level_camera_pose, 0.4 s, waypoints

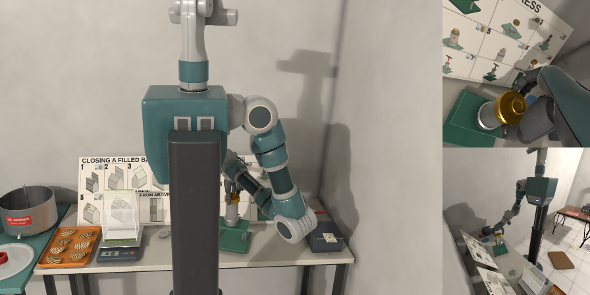R 55 718 1250, 2 100 -1, 39 0 92, 52, tips 16 11 125, 24 79 125, 6 79 126, -10 42 56, -22 42 51. Base. Camera 1688, 1 38 93, 100 -2 0
R514680563502600499539500592052t500500500i500500500m500500500r500500500l500500500 B500500500

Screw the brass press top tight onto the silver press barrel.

R514679563502600499531500595052t500499500l501500500
